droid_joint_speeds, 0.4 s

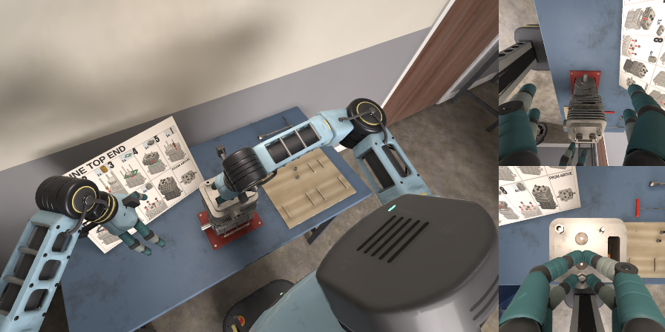R joints 100 13 -85 108 -98 96 4, 411 37 295, 33 0 -94, 1 -100 1, 0, tips 19 -5 130, 19 6 130, -19 12 131, -19 -12 131. L joints 98 74 -84 113 -69 90 42, 418 259 302, 0 -31 -95, 100 1 0, 112, tips 19 66 131, 19 -66 131, -19 -66 131, -19 66 131. Torso joints 728. Base. Camera 117 174 923, 45 -30 -84, -48 -88 6

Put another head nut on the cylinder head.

[0.00, -0.14, -0.01, -0.10, 0.00, 0.00, 0.04, 1.00, 0.000, 0.000, 0.000, 0.000, 0.000, 0.000, 0.000, 0.000, 0.000, 0.000, 0.000, 0.000, 0.00, -0.01, 0.00, 0.00, 0.00, 0.00, 0.00, 0.00, 0.000, 0.000, 0.000, 0.000, 0.000, 0.000, 0.000, 0.000, 0.000, 0.000, 0.000, 0.000, 0.000, 0.000, 0.000, 0.000]
